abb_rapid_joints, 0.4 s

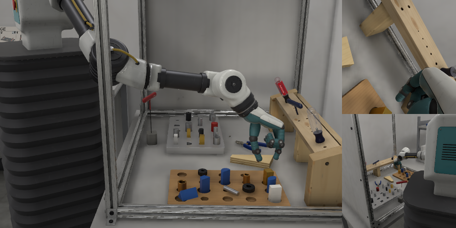R joints 6 49 67 34 -43 1, 412 -670 871, -7 -25 -97, 96 -27 0, 19, tips 16 23 125, 15 70 125, 6 44 74, -10 40 66, -21 39 60. Torso joints 439. Base. Camera -258 -1416 1315, 43 84 -32, 89 -46 -1
MoveAbsJ [5.6,49.4,67.1,33.9,-43.3,1.0], vmax, fine, tool0;
g_MoveTo 18.5;
Set_thumb [15.5,23.5,124.9];
Set_index [15.3,70.4,125.5];
Set_middle [6.2,43.6,74.2];
Set_ring [-9.7,40.4,65.7];
Set_little [-20.9,39.2,59.6];
Set_torso [438.8];
Set_base [0.0,0.0,0.0];

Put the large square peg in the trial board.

MoveAbsJ [5.4,49.4,67.4,33.8,-43.4,1.4], vmax, fine, tool0;
g_MoveTo 18.4;
Set_thumb [15.6,23.6,124.9];
Set_index [15.3,69.3,125.4];
Set_middle [6.0,43.8,73.9];
Set_ring [-9.8,40.4,65.3];
Set_little [-21.0,39.5,59.1];
Set_base [-3.0,-10.9,-0.1];
